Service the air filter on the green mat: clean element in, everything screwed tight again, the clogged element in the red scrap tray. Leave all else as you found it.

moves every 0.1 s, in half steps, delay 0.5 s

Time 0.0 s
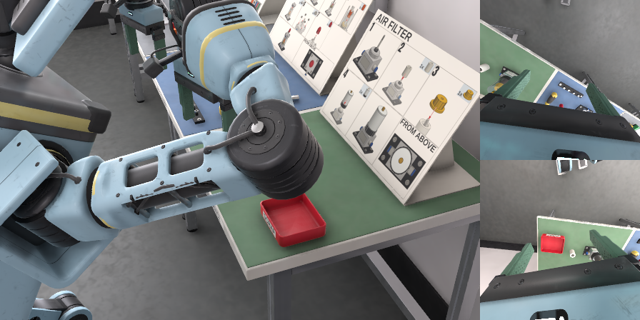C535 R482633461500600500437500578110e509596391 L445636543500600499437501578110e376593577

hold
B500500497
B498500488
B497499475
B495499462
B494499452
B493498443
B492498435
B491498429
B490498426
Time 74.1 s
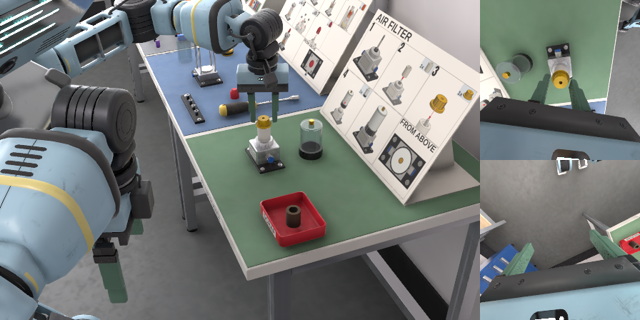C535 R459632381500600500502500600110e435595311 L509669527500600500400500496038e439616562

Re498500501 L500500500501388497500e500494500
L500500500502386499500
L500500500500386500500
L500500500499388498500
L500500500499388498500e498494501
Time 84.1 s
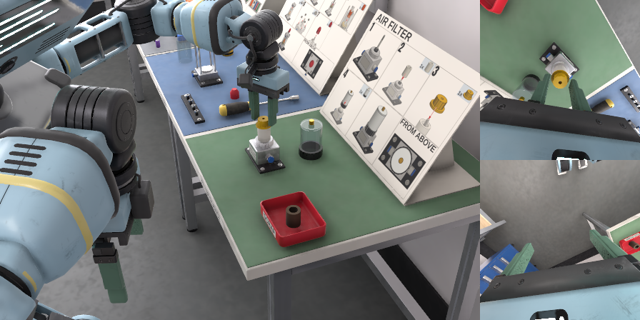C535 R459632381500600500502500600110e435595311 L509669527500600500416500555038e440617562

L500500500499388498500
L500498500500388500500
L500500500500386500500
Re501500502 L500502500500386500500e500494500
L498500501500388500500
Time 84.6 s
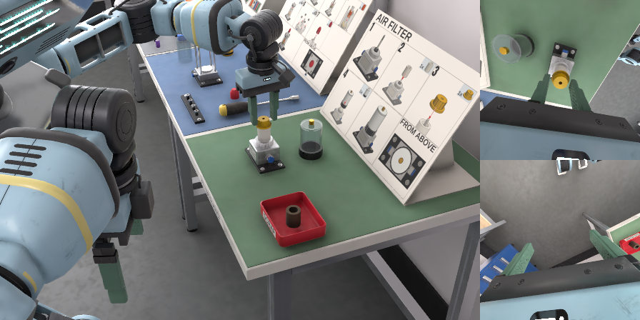C535 R459633381500600500502500600110e435595311 L509669527500600500412500453038e440617562

L500498500499388498500
L500500500499386498500
L500502500500386500500e499494498
L500500500500388500500
L500498500500392500500
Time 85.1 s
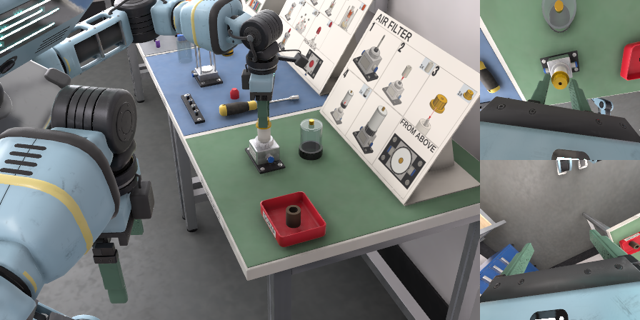C535 R459633381500600500502500600110e435595311 L509670527500600500499500400038e439616562

L500500500500412500500
L500500500500436500500
L500500500500466500500
hold
hold
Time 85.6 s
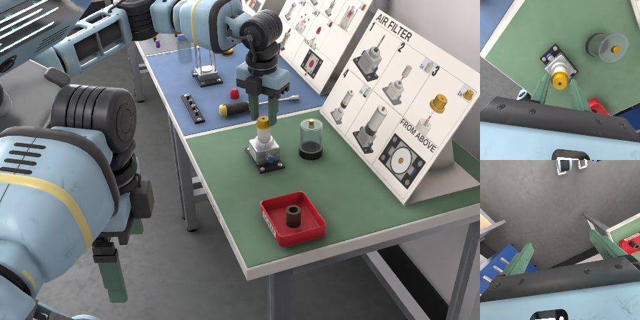C535 R459632382500600500502500600110e435595311 L509669527500600500587500451038e439615562

L500500500500502500462
L500500500500512500500e501494497
L500500500500550500500
L502500499500590500500
L500500500500608500500
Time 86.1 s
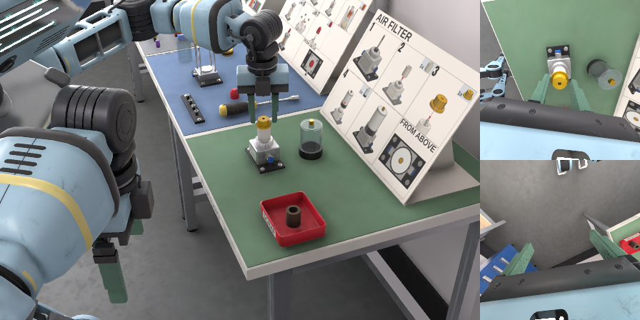C535 R459633381500600500502500600110e435595311 L509669527500600500600500499038e439615562

L500500500500610500500e498500501
L500500500501612502500
L500500500501612502500
L500500500501612502500
L498500501501612502500e500498500
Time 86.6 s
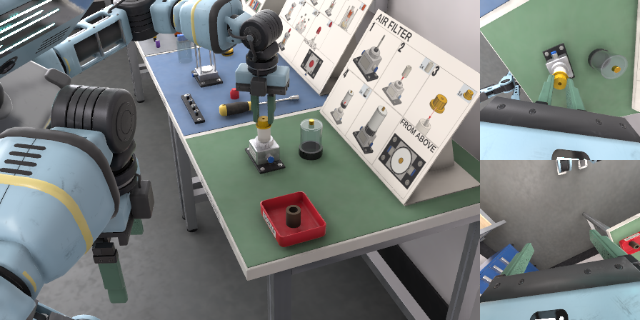C535 R459632382500600500502500600110e435595311 L509669527500600500593500463023e439615562

Re503504501 L498500501501612502500
L499500503503612501500
L499500503502612499500e501502502
L499500503502610499500
L499500503502610499500
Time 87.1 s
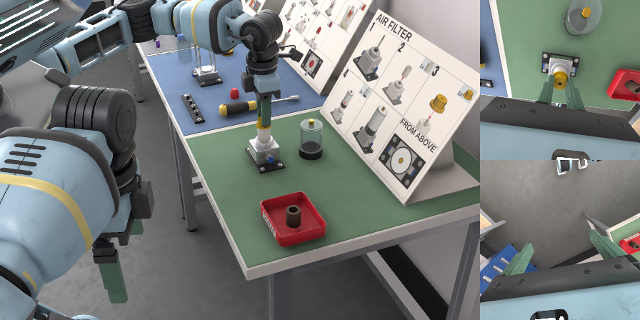C535 R459633381500600500502500600110e435595311 L509669527500600500524500403023e439616562

L499500504503612501500e499498503
L499500504503612501500
L501500504502612499500
L501500504502612499500
L501500504502610499500e502500499
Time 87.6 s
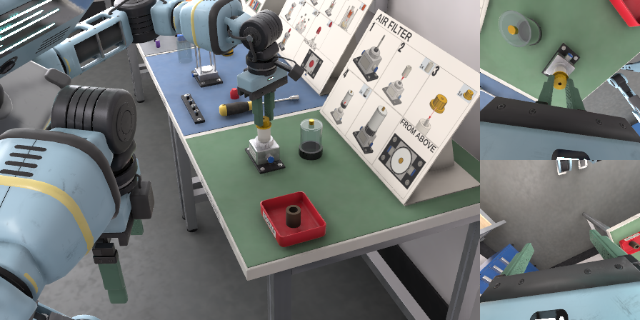C535 R459632381500600500502500600110e435595311 L509669526500600500421500439023e439616562

L501500504502610499500
L503500503502608499500
L503500503502588499500
L503500503502564499500e502494499
L503500503502534499500
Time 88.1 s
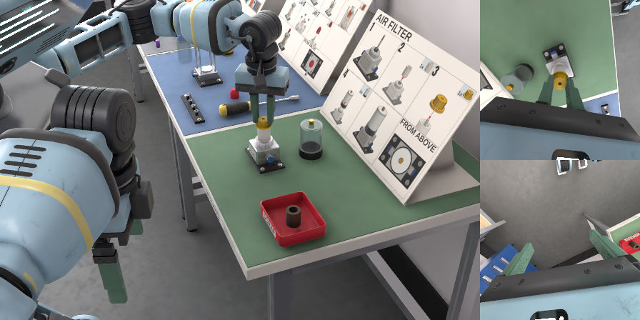C535 R459632381500600500502500600110e435595311 L508670526500600499408500540023e439617562

L503500503502512499500
hold
hold
hold
L500500500500500500500
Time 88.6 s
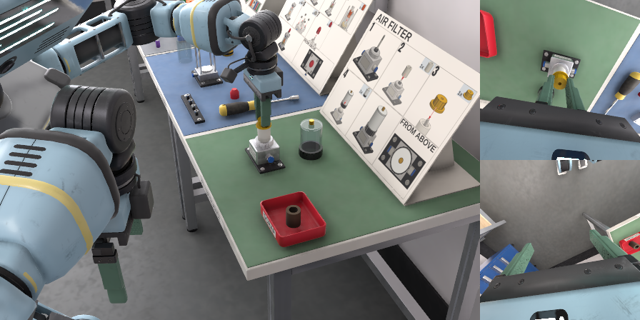C535 R459633381500600500502500600110e435595311 L508670527500600499470501596023e439617562

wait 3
L503500501500498500525
L503500503500496500500
L503492503502492499500
L502482499502488499500
L502476499500470500500
L503474501500448500524
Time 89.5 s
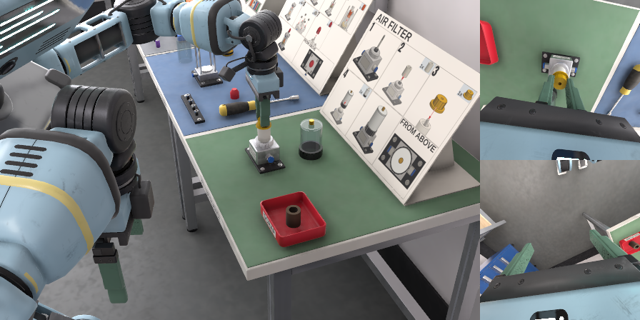C535 R459633381500600500502500600110e435595311 L508670527500600499475501597023e439617562

L509476501500428500500
L520478501499414498500
L529486502499404498500e517488483
L531496504500396500500e520490480
L537504503500394500500e523496477
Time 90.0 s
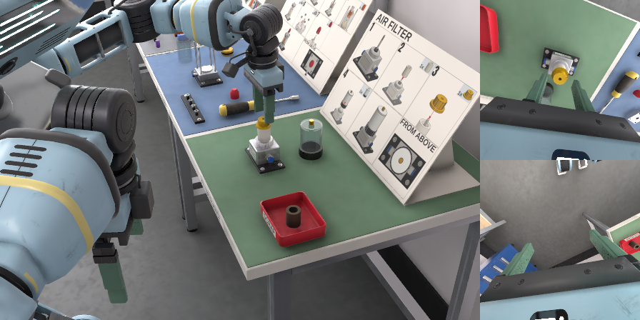C535 R459633381500600500502500600110e435595311 L509666527500600500458500591055e440616562

L544508505499394498500e528500473
L547508506499396498500e531496467
L547510506500396500500
L547508506502394499500
L547508506501396497500
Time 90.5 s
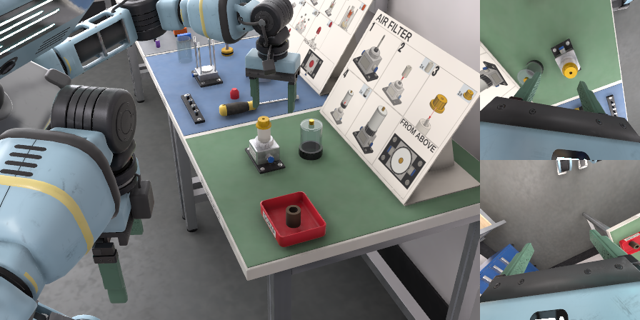C535 R459633381500600500502500600110e435595311 L515662528500600500403500526072e443613558

L543506506501404497500
L538506505499416498500
L529506502499438498500
L520504501502458499500
L510500503502478499500
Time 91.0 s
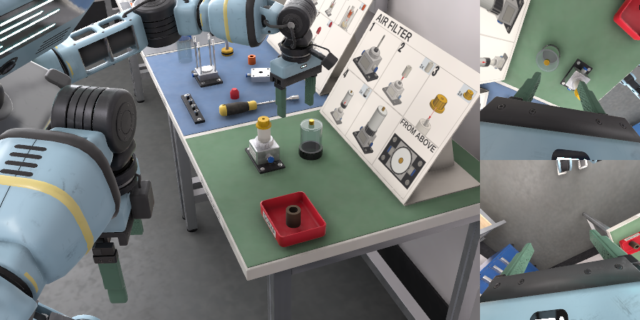C535 R459633381500600500502500600110e435595311 L527664529499600500420499440072e452613548

L503500501
hold
L500500500500500500500
hold
hold
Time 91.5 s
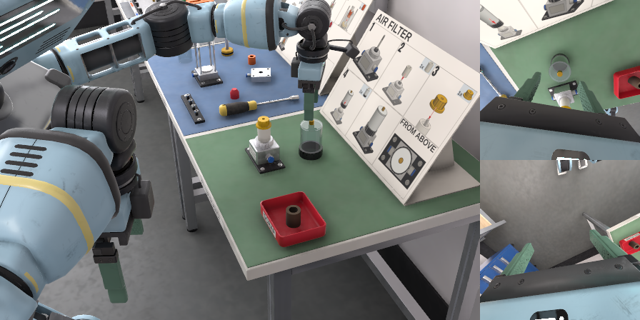C535 R459633381500600500502500600110e435595311 L536666530500600500478500402072e459615538

L500522500
L500546500
L501566502
L503570501
L500562500
L499546498
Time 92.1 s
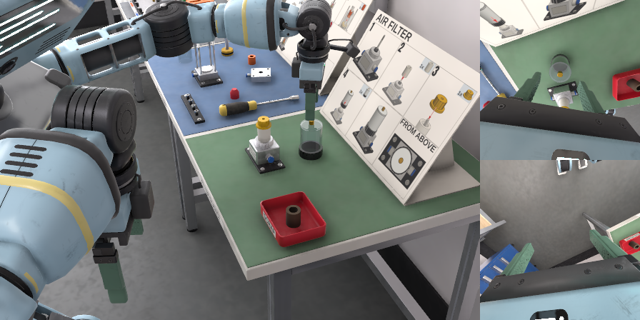C535 R459633381500600500502500600110e435595311 L536666530500600500480500402072e459615538

L500530500
L500518500500500500460
L500508500500498500460
L500504500500496500460
L500500500500498500460
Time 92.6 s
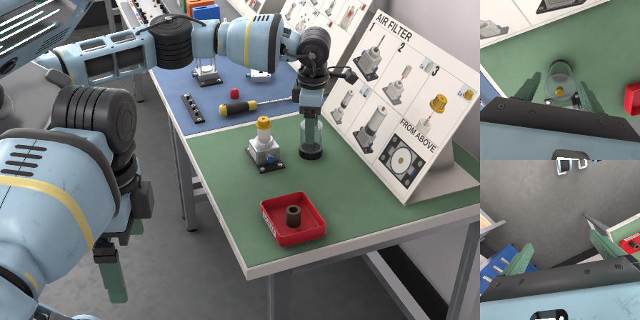C535 R459633381500600500502500600110e435595311 L536683530500600500480500402072e460622538

L500500500500500500490
L500500500500500500490
L500500500500500500490
hold
hold
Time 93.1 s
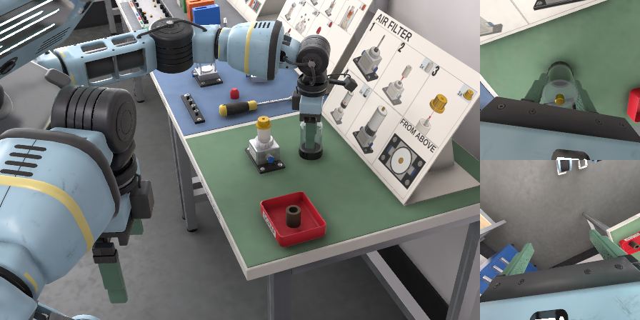C535 R459632381500600500502500600110e435595311 L536687530500600500481500402051e460624538

hold
L500490500500498500500
L500476500500492500500
L497458499499480498500
L491444499499466498500
L480428499500450500500e486454520
L469418496500438500500e479452529
L455414493500426500500e464458541
L442416492498416501500e461458544
L433414491498414501500
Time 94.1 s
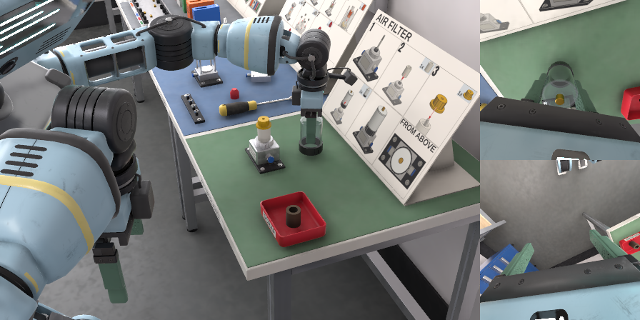C535 R459633381500600500502500600110e435595311 L536682530500600500489500401051e459622539

L431418491499414503500
L437438491499412503500
L449468493498410501500
L462504495498416501500
L473532495499424503500
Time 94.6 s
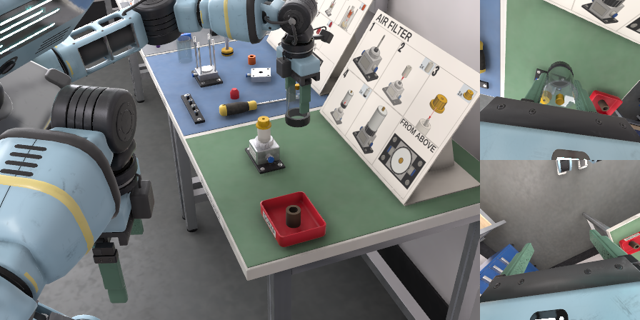C535 R459632381500600500502500600110e435595311 L528662529501600501541500409051e451610549

L484554497501432502500e488510513
L493564498500440500500
L497566499499448498500
L500564500500454500500
L501554502500462500500
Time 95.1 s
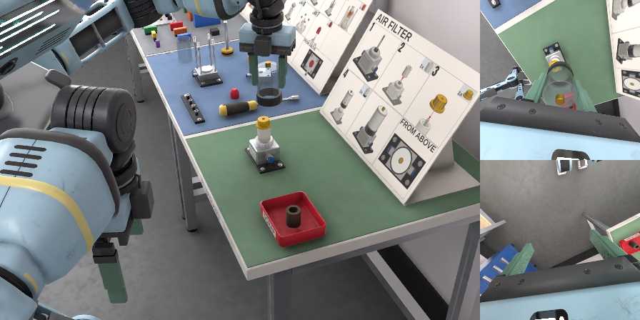C535 R459632381500600500502500600110e435596311 L511647527501600500597499476051e441605558

L500540500500470500500
L500522500500484500500
hold
hold
hold
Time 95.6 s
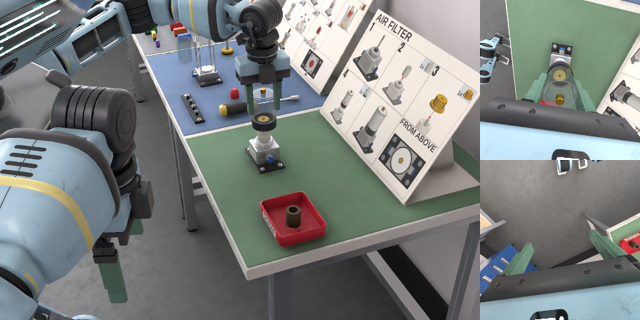C535 R459632381500600500502500600110e435596311 L509664527500600500595500530051e439610561

hold
L498500501500498500500
L497502499
L497504499
L498508501500498500500
L500512500
L500512500
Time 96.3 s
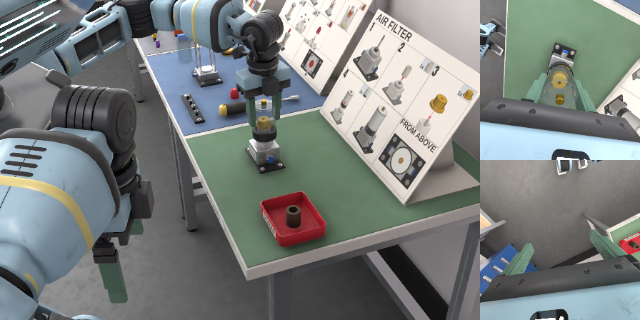C535 R459633381500600500502500600110e435596311 L509670527500600500590500543051e439612561

L500510500500498500500
L500510500
L500510500
hold
hold
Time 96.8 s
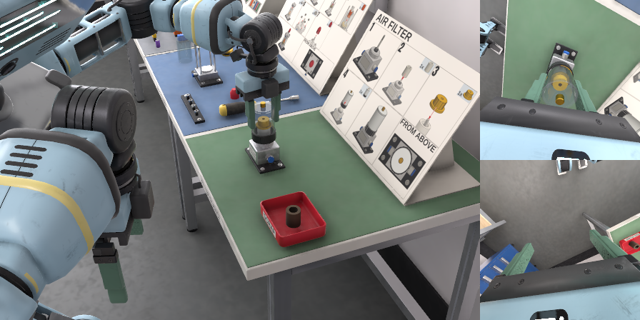C535 R459633381500600500502500600110e435596311 L508671527500600500589500545051e439613561

L500502500500546500500
L500502500500594500500
L500502500500612500500e500500500
L500502500500612500500
L500502500500612500500
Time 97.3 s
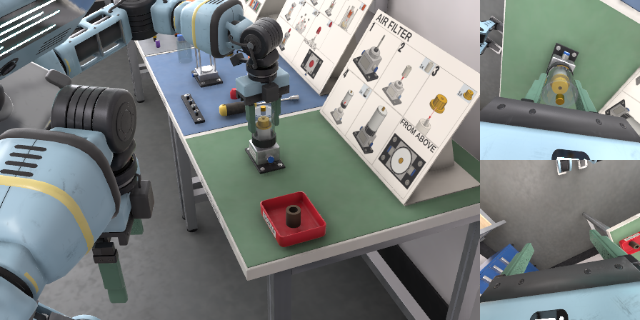C535 R459632381500600500502500600110e435596311 L508673527500600500589500546051e439614561

L500502500500614500500
L500502500500614500500e498502501
L500502500501612502500
L500502500501612502500
L500502500501614502500e499500498
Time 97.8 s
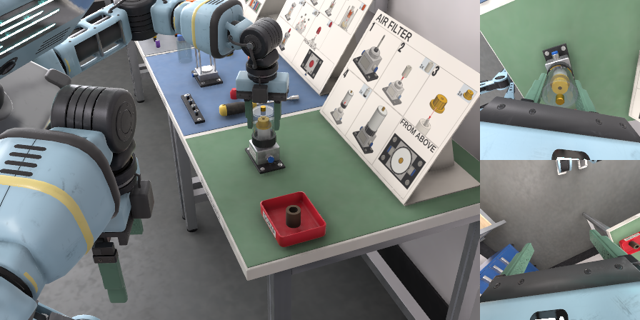C535 R459632381500600500502500600110e435595311 L508674527500600500598500481051e439614561

L500502500503614501500
L500502500503612501500
L500502500503612501500
L500502500503614501500e502500499
L500502500503614501500
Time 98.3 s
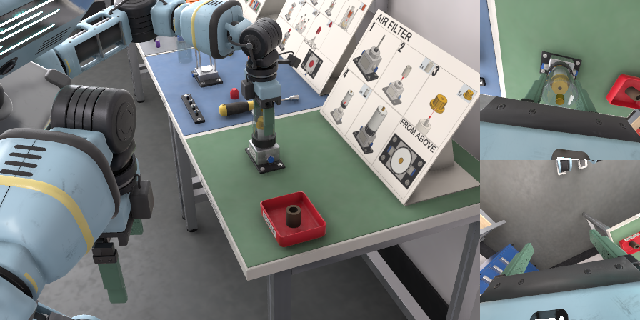C535 R459633381500600500502500600110e435596311 L509674527500600500521500402051e439616562

L500502500502612499500
L500502500502612499500
L500502500502614499500e502498499
L500502500502614499500
L500502500502612499500
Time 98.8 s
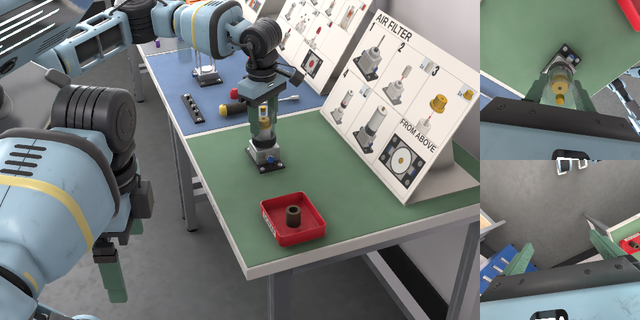C535 R459632382500600500502500600110e435595311 L509674527500600499424500435051e439616562

L500502500502612499500
L500502500502614499500e500498500
L500500500502612499500
L500500500502598499500
L500502500501578497513
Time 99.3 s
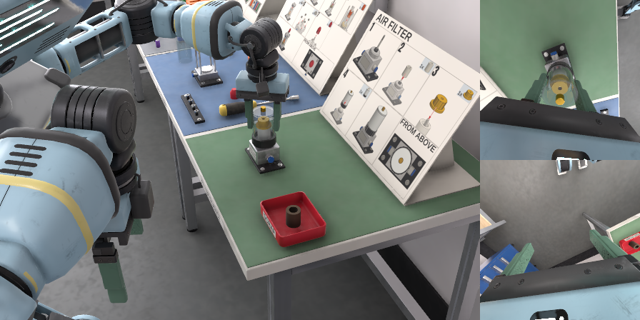C535 R459632381500600500502500600110e435595311 L508674527500600499406500535051e439617562

L500500500501544497500
L500500500502508499500
L500500500501458497500
L500500500501414497500e499492503
L500500500500396500500
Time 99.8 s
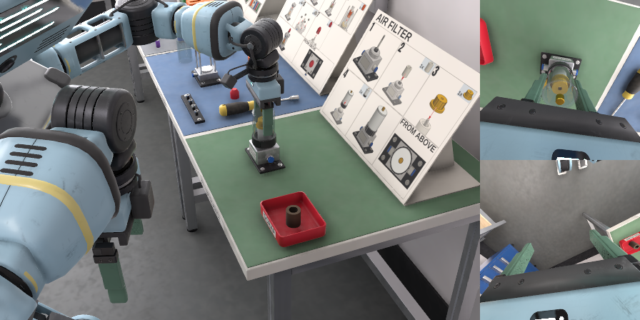C535 R459633382500600500502500600110e435595311 L508674527499600499481500598051e439618562

L502498499500392500500
L502498499500390500500
L500502500500390500500
L500502500499392498500e499492503
L500500500499392498500
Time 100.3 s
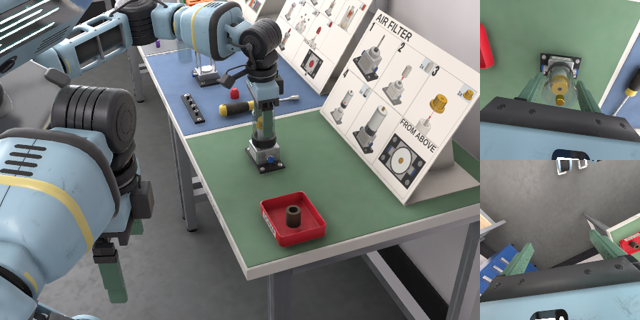C535 R459633381500600500502500600110e435596311 L508674527500600500469500595064e439617562

L500498500500392500500
L498500501500392500500
L500500500500392500500
L500500500500390500500e501496502
L500500500500390500500
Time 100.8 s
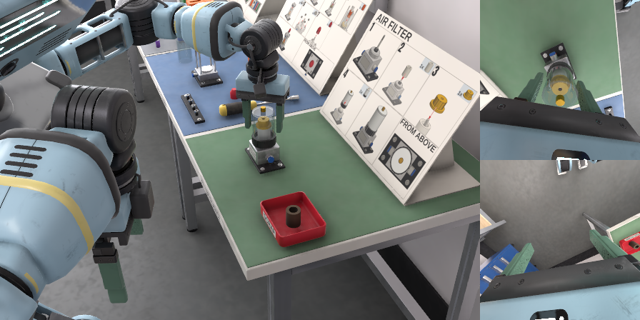C535 R459632381500600500502500600110e435596311 L509674527500600500403500522064e439617562

L500500500500392500500
L500502500500392500500e500494500
L500500500499392498500
L500500500501392497500
L500502500500394500500
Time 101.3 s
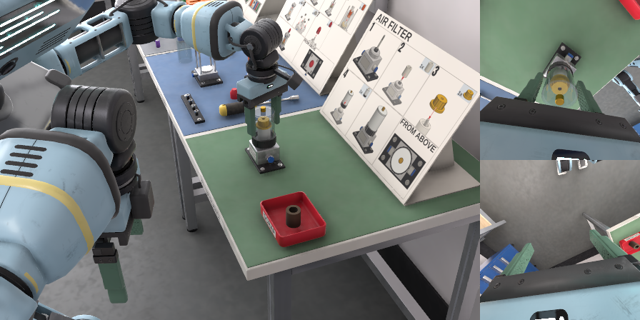C535 R459633381500600500502500600110e435596311 L508674527500600500431500428064e439616562

Re498500501 L500500500500412500500e501494497
L500500500500436500460
L500498500500466500460
L500498500500496500460
L500500500500542500490
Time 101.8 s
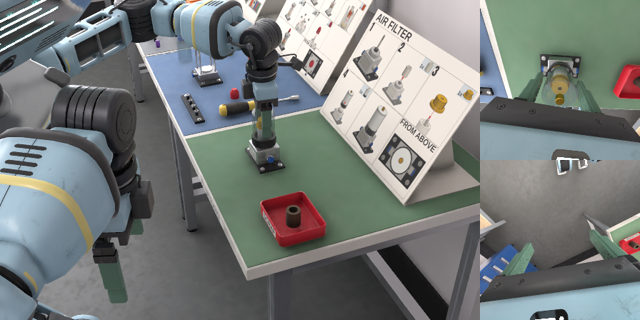C535 R459633382500600500502500600110e435595311 L508674527500600500526500403064e439616562

L500500500500584500490
L500500500500604500490
L500500500500608500500e501500502
L500500500501610502500
L500500500501610502500
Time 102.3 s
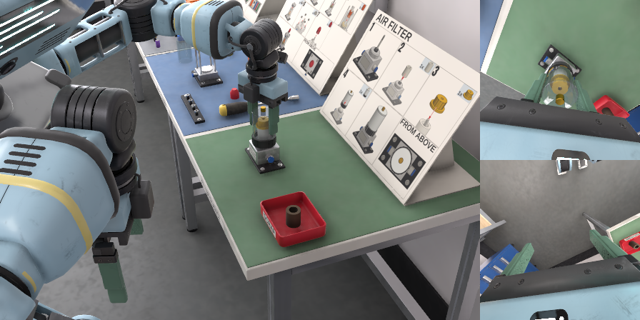C535 R459632381500600500502500600110e435595311 L508674527500600500569500427051e439615562

L500500500501608502500e502500499
L500500500503608501500
L500500500503608501500
L500500500503608501500
L500500500503610501500e502498499
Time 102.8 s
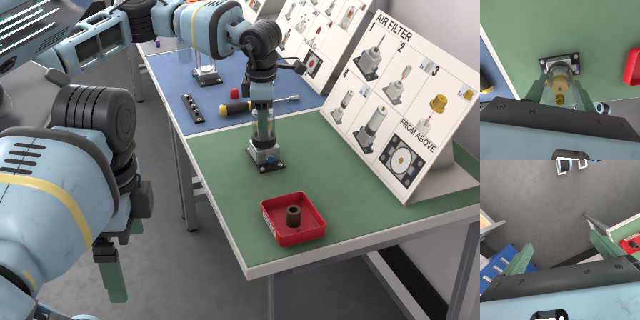C535 R459632382500600500501500600110e435595311 L508674527500600500482500402051e439616562

L500500500503610501500
L500500500503608501500
L499500498502608499500
L499500498502610499500e502496499
L499500498502610499500
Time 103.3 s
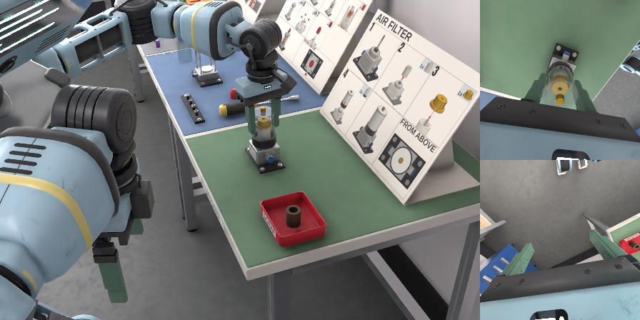C535 R459633382500600500502500600110e435595311 L508674527500600499407500464051e439617562

L500500500502608499500
L500500500502606499500
L500500500502588499500
L500500500502564499513
L500500500502536499500
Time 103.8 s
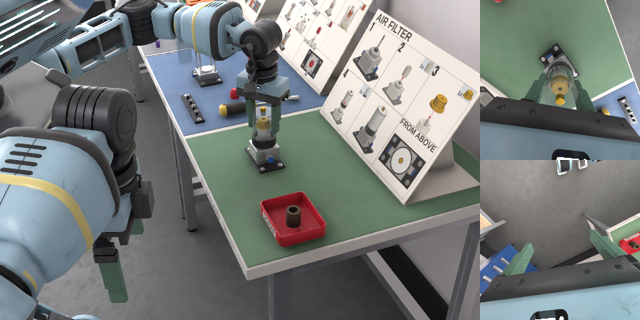C535 R459633382500600500502500600110e435595311 L509674527500600499421501562051e439617562

L500500500502510499500e498492501
hold
L500498500
hold
L500500500
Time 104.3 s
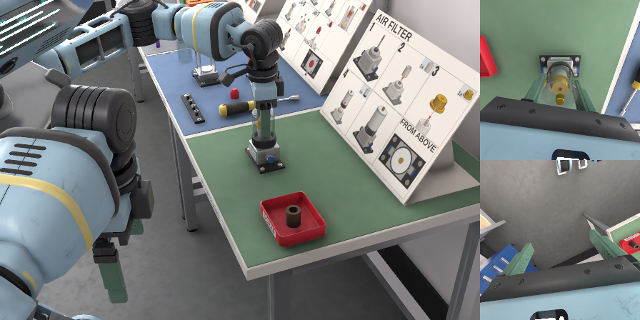C535 R459633381500600500502500600110e435595311 L509674527499600499495501600052e439618562

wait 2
L500500500499454498500
L500500500499408498500
L500500500500392500500
L500500500500392500500e500494500
L500500500500392500500
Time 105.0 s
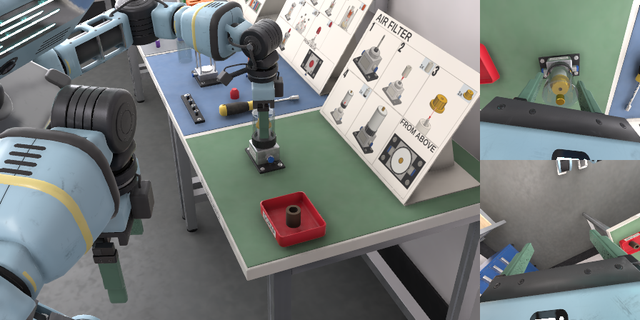C535 R459633381500600500502500600110e435595311 L508674527500600500500500600064e439617562

L500500500500392500500
L500500500499392498500
L500500500499392498500e499492503
L500500500500392500500
L500498500500390500500
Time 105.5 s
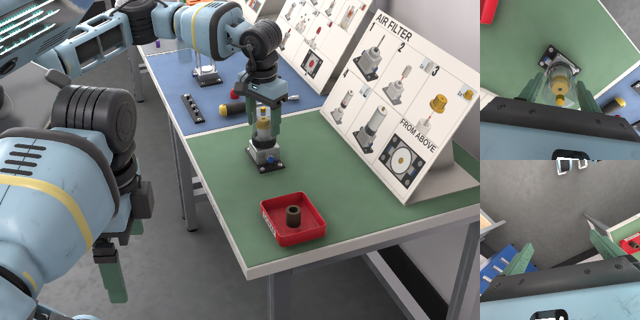C535 R459633381500600500502500600110e435595311 L508674527500600500432500573064e439617562

L500500500499390498500
L500500500499392498500
L500502500500392500500e502494499
L500500500500392500500
L500500500500392500500
